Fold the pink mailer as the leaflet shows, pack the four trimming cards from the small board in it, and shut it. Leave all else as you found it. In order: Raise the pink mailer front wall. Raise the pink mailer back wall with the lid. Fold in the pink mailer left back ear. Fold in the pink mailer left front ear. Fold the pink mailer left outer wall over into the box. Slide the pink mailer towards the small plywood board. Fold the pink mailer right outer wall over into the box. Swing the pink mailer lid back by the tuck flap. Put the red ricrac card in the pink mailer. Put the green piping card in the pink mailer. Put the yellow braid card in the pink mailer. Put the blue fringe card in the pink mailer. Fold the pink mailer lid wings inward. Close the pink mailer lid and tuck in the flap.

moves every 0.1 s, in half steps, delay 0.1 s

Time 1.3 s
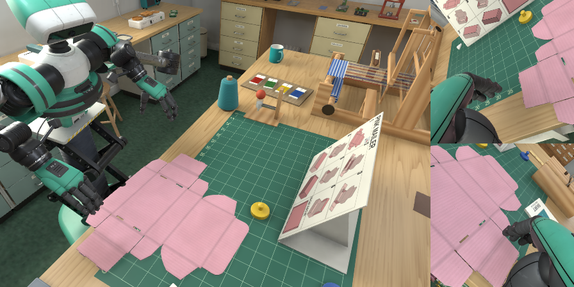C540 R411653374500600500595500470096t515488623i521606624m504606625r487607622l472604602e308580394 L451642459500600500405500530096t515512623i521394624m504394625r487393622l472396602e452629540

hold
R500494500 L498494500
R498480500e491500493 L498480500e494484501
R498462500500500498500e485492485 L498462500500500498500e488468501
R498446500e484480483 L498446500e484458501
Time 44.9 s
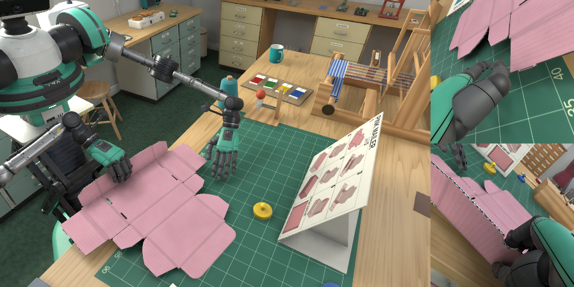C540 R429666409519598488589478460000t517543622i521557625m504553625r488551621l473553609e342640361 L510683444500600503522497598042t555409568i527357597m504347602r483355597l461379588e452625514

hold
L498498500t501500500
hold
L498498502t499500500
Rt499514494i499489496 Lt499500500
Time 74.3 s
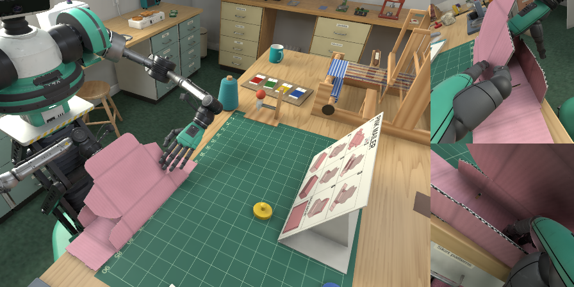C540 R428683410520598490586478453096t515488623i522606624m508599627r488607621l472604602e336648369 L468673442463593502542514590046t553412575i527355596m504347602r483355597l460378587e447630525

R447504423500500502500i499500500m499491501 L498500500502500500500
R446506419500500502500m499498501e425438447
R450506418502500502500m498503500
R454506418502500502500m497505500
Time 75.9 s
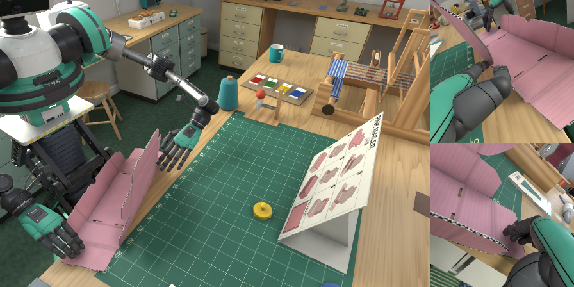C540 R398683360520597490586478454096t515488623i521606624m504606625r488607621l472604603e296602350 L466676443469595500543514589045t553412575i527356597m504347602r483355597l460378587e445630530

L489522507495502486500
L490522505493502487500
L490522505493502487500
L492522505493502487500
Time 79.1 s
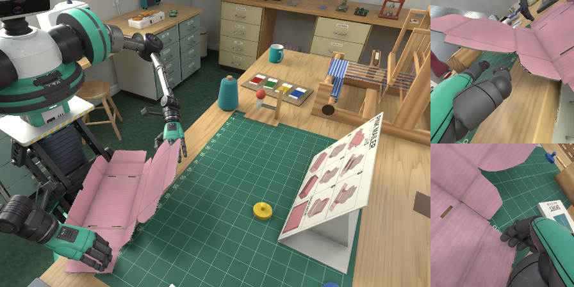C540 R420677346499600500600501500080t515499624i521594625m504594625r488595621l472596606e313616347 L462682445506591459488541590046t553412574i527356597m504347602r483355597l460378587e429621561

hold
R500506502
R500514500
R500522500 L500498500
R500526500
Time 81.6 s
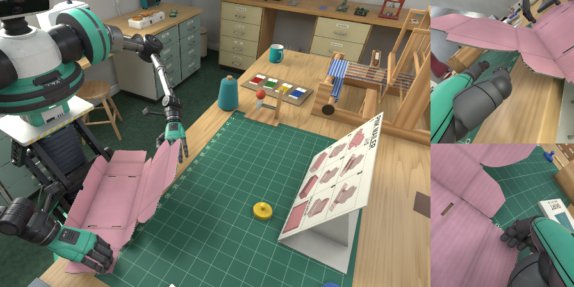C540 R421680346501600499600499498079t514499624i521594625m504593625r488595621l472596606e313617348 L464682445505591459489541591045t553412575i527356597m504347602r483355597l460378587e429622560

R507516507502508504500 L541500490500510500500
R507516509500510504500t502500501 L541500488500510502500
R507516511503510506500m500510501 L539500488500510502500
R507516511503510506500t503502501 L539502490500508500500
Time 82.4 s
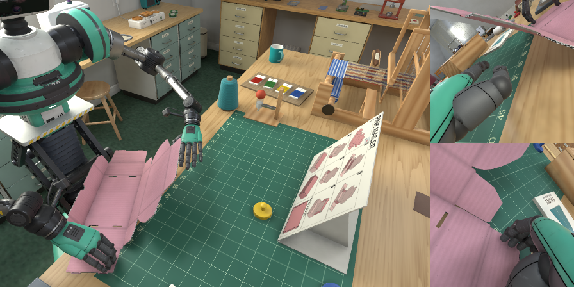C540 R423680349501600499599498485082t514497624i521594625m503595625r488595621l472596606e315619348 L478682441499591459501541591045t553412575i527356597m504347602r483355597l460378587e432633549

R509516511502510504500t504504500 L539502488500508500500
R507514509502510504500m501505501 L539500488500508500500
R505514510502508504500t503504501 L539502486500508500500
R505514510502508504500t503504501m502504501 L541502484500510500500e524502456
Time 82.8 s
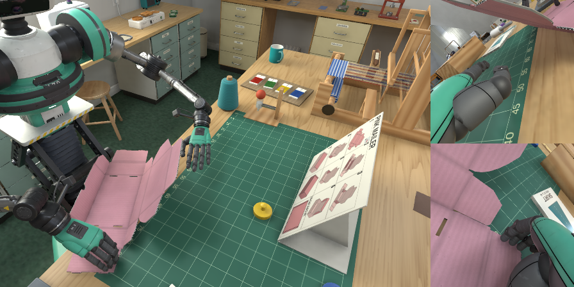C540 R424680350501600499597499478082t515499624i521594625m503598625r488595621l472596606e316621349 L486682439497591459507541591045t553412575i527356597m504347602r483355597l460378587e436636542

R507514509502510504500m501503501 L541502484500510500500
R507514511502510504500m501502501 L541500484500510500500
R507514511502510504500m501501501 L537502483502508500500
R505516512502508504500t504503501m501500501 L537500483502508500500
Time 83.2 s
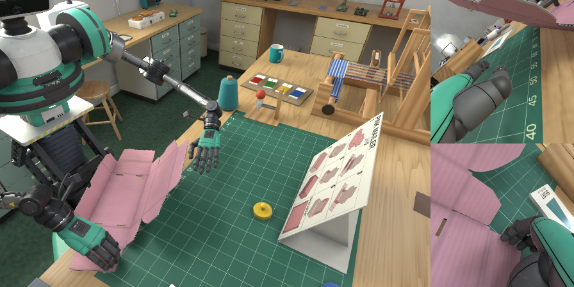C540 R425680351501600499596499472082t514499624i521594625m504599625r488595621l472596606e317622349 L493682436494591459513541590045t553412574i527356597m504347602r483355597l460378587e440636532

R505516510502508504500m501499501 L531500485500508500500
R503516510502506504500m501498501 L521500490500506500500
Rm501498501 L512502495
Rt504503501i500499501m501500501 L506502497
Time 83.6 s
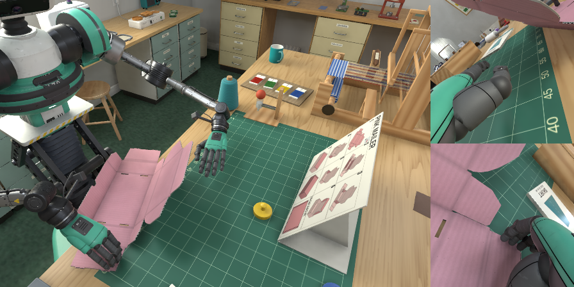C540 R426680352501600498594499467082t513499624i521594625m504598625r488595621l472596606e319624350 L498682433492591460518541590045t553412575i527356597m504347602r483355597l460378587e444635523

Rt502507501i500496501m500498500
Rt502513501i500493501m500496500
Rt503521500i500490500m501494500
Rt503527500i500487501m501492501
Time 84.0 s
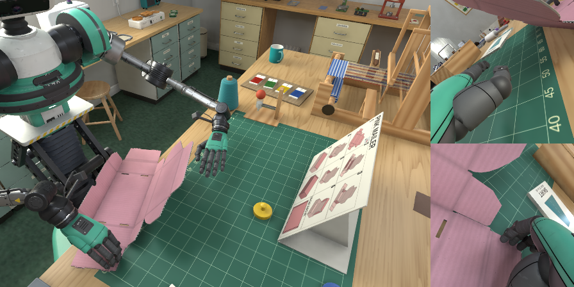C540 R426680353500600499594499467079t512500625i520592626m503597625r488595621l472596606e319624350 L498682433492591460518541590046t553412574i527356597m504347602r483355597l460378587e444635522

R500516502502500502500t503522500i500490501
Rt503510500i500496500m500496500 L502502498
Rt502501500i501501500m500499500
R498518500t502497500i501503500m500501500 L504502498
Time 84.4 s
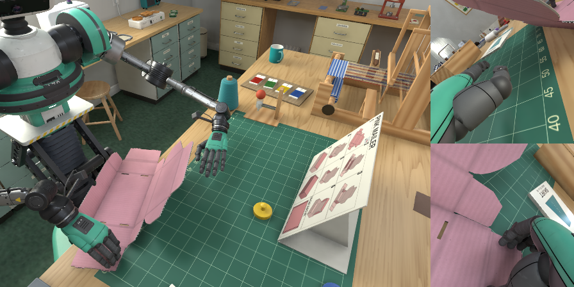C540 R426680353500600500594500467061t513512625i520586626m504590625r488595621l472596606e319624350 L498682433492591460518541590045t553412575i527356597m504347602r483355597l460378587e444635522

Rt502495500i501504500m500502500
Rt502493500i500505500m500503500
Rt502492500i500506500
Rt502491500i500506499
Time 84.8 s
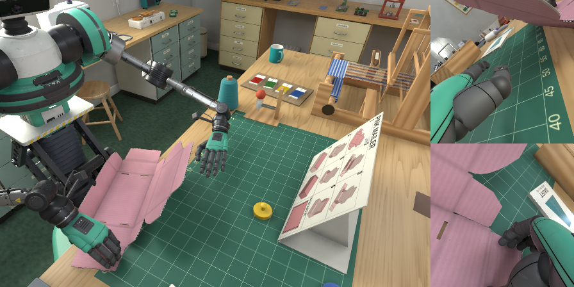C540 R427680353500600500594500467063t513511625i521587626m504592625r488595621l472596606e319624350 L499682433492591460518541590046t553412575i527356597m504347602r483355597l460378587e444635522

R494518503500504502500t502491500m500501500 L500500496
R491518507500506502500t502491500 L497500494500502500500
R487516509500510500500t502491500i500502500 L497500494
R483516510500510500500 L497500494500502500500
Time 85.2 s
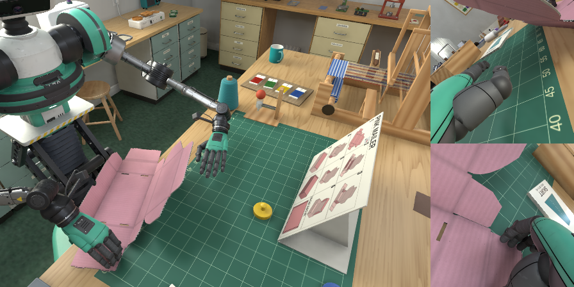C540 R426680353500600499594500465067t512510625i521592625m504593625r488595621l472596606e320624350 L498683433492591460518541590045t553412575i527356597m504347602r483355597l460378587e444635522

R483516510500512500500t503491499 L497500494500502500500
R485516511502512500500 L497500492
R487516511502512500500 L497500492500502500500
R487516511500510500500 L497500492500502500500
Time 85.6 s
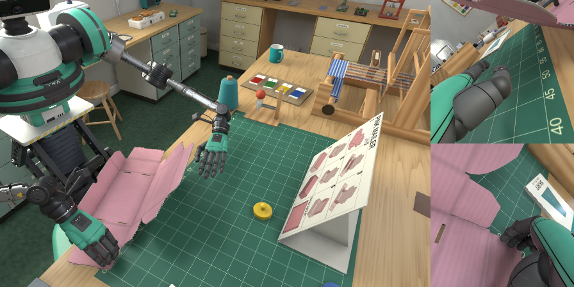C540 R424680355500600500590500457070t512508624i521594626m504593625r488595621l472596606e318625350 L498683432491591460519541589045t553412575i527356597m504347602r483355597l460378587e445635521

R487516509500510502500 L499500494500502500500
R487516511502512502500 L499502494500502500500
R487516511502512502500 L497502494500502500500
R487516511502512502500 L497500494500502500500
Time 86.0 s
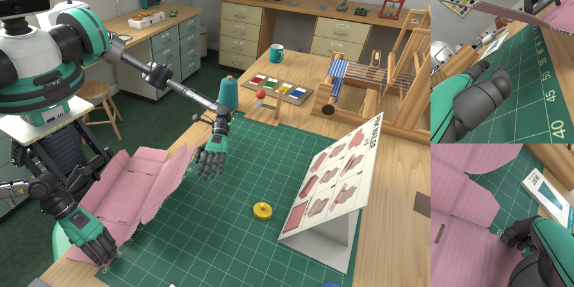C540 R423680356500600500587500451071t511507624i521594626m505593625r488595621l472596606e318625351 L498683430491591460521541589045t553412574i527356597m504347602r483355597l460378587e445635519

R489516511500512502500 L497500492500504500500
R489516511500512502500 L497500492
R489516513502512502500 L497500492
R489516511502512502500 L499500494500502500500
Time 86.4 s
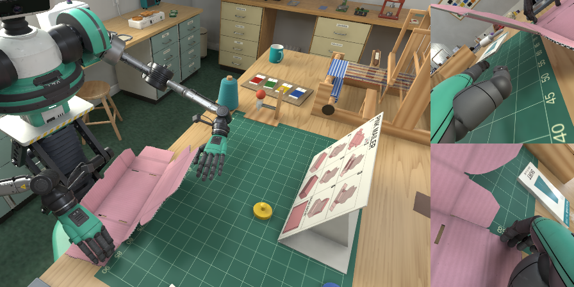C540 R422680358500600499583499445071t511508624i521594626m505593625r488595621l472596606e318627351 L497683429490591460522541588045t553412575i527356597m504347602r483355597l460378587e445635518

R489516513502512502500 L497500494
R489516511502512502500 L497500494500502500500
R491516511502512500500 L497502494
R493516511502510502500 L499500494500502500500
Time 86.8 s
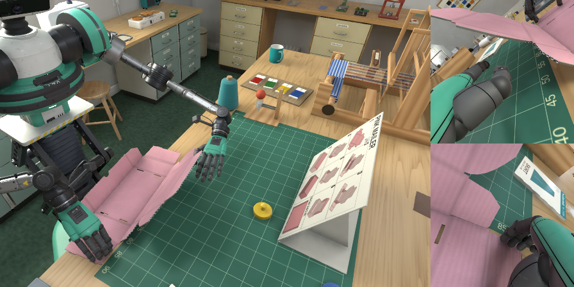C540 R420680359500600499579500439071t511507624i521594626m505593625r488595621l472596606e318628352 L496683428489591460524541588046t553412574i527356597m504347602r483355597l460378587e445635517

R493516511502508502500 L498500496
R493516509500506502500
hold
hold
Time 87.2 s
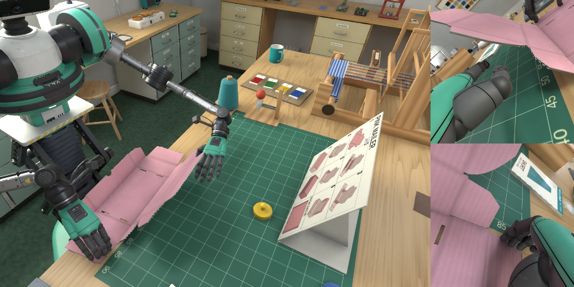C540 R420680360500600499576499435071t510508624i521594626m505594625r488595621l472596606e318629352 L496683428489591460524541588045t553412575i527356597m504347602r483355597l460378587e445635516

hold
hold
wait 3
R494520505504502502500 L496492502502504500500
R496522504504502504500 L491484507502508500500
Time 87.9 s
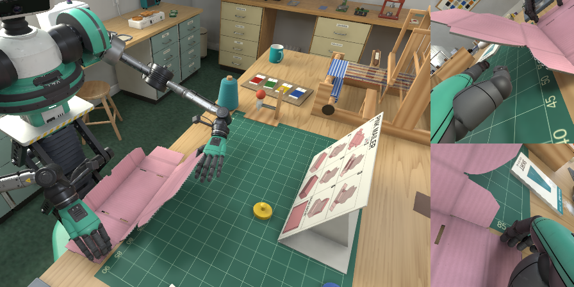C540 R420680360500600499576499435071t510508624i521594626m505594625r488595621l472596606e319629352 L496683428489591460524541588045t553412575i527356597m504347602r483355597l460378587e445635516

R494524505 L487474513504512500500
R494526505 L484468518504514500500
L482464518506514497500
L477464514506514497500
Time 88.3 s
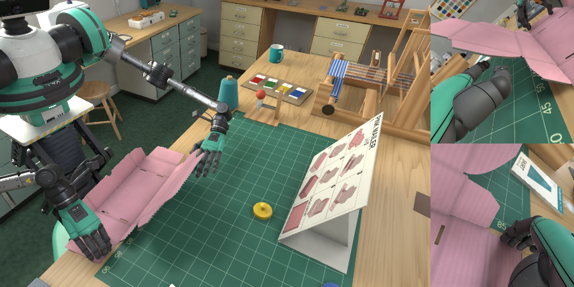C540 R420680360500600500576500435071t510507624i521594626m505593624r488595621l472596606e319629353 L493678430487592463531539587046t553412575i527356597m504347602r483355597l460378587e446634519

L473466513506512499500
L471468513506508499500e501484530
L467472513506506499500
L463476513504504500500
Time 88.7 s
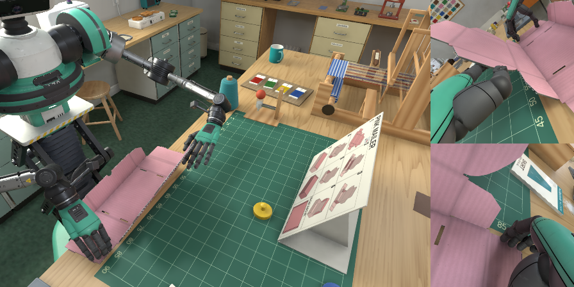C540 R420680360500600500576500435071t510507624i521594626m505593624r488595621l472596606e319629353 L488671434486594468538535586045t553412575i527356597m504347602r483355597l460378587e447631524

L461482516504502500500
L461486516504502498500
L461492516504502500500
L459498516504500500500
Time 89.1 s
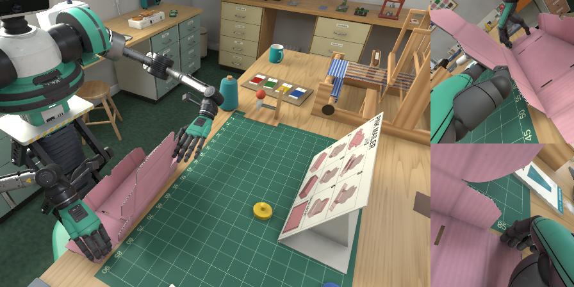C540 R420680360500600500576500435071t510507624i521594626m505593624r488595621l472596606e319629353 L480667437487595471540532586045t553412575i526357597m504347602r483355597l460378587e445630532

L459500518504498500500
L457502518504498500500
L459504518504498500500
L459506518506498497500e490480539
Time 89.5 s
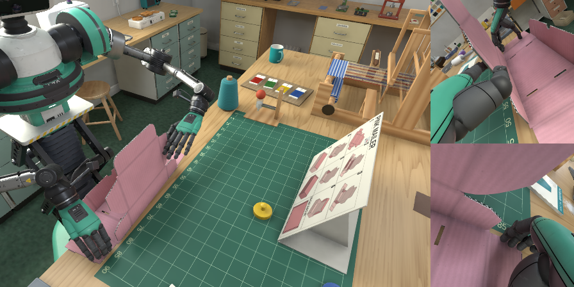C540 R420680360500600500576500435071t510507624i521594626m505593624r488595621l472596606e319629353 L472667441488596474540529587045t553412574i526356597m504347602r483355597l460378587e442628541

L461510518506500497500
L461516518506500497500
L463522517508498497500
L463524517508498497500
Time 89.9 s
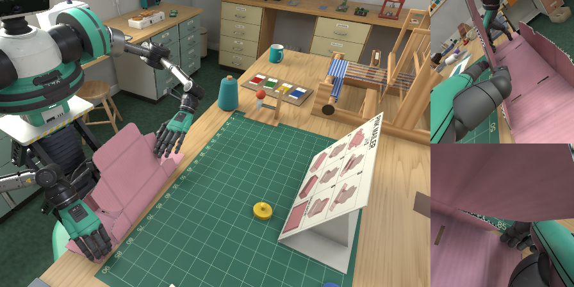C540 R420680360500600500576500435071t510507624i521594626m505593624r488595621l472596606e319629353 L464669445490597477539525588046t553412575i526356596m504347602r483355597l460378587e439625548

L465526515508498497500
L469528515508498497500
L477526510
L485522507506500499500
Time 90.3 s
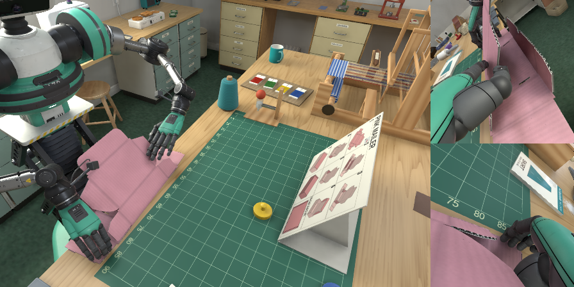C540 R420680360500600500576500435071t510507624i521594626m505593624r488595621l472596606e319629353 L457673449492598481538520590046t553412574i526355595m504347602r483355597l460378587e437622553

L492512503504500500500
hold
hold
hold
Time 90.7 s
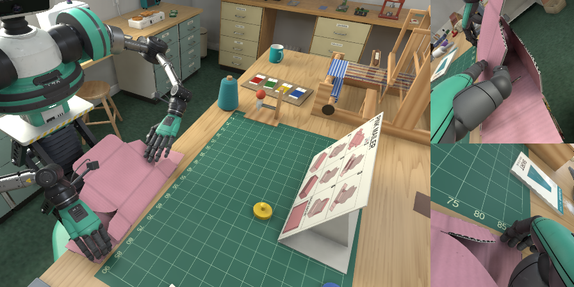C540 R420680360500600500576500435071t510507624i521594626m505593624r488595621l472596606e319629353 L454676450492598483537519591046t553412575i526354594m504347602r483355597l460378587e436622554

L498506498504500498500
L494510499
L490516501506498497500
L488522501506498497500
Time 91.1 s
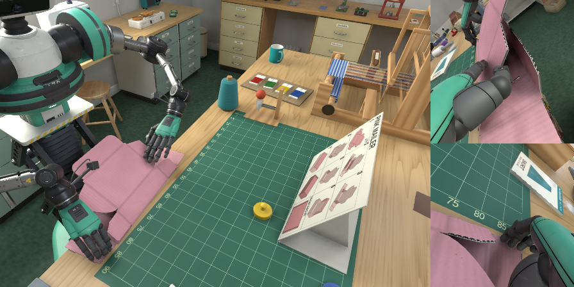C540 R420680360500600499576500435071t510507624i521594626m505593624r488595621l472596606e319629353 L454677451493598483537518591047t553412574i526354594m504347602r483355597l460378587e436621554

L488526499
L488528497506500497500
L490530497
L492530499i501502502m501502503
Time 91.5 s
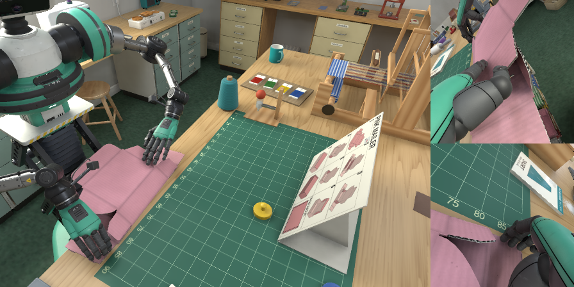C540 R420680360500600499576500435071t509507624i521594626m504593624r488595621l472596606e319629353 L452680451494599484536517592047t553412575i526354594m504345600r483355597l460378587e435622555

L494534499m501504504
L496536498i500503504m502505506
R494526505 L496540496i501504506m501505506
L496542496
